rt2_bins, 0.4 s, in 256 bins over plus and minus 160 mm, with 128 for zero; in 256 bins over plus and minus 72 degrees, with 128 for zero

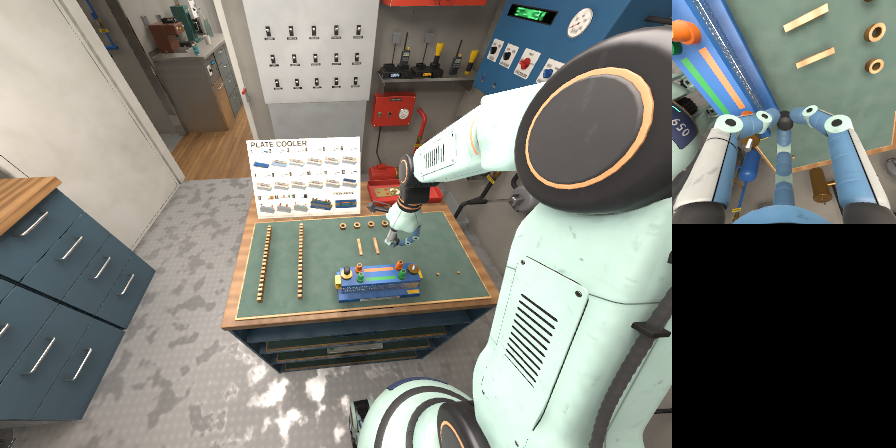R 437 -10 141, 0 0 -100, 62 -79 0, 13, tips 0 -14 145, 14 8 146, -12 7 146. Base. Head -5 49. Camera 46 204 680, 66 -5 -75, -8 -100 0

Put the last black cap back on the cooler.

0 88 108 139 128 128 190 255 128 128 128 128 128 128 128 128 128 128 128 128 128 128
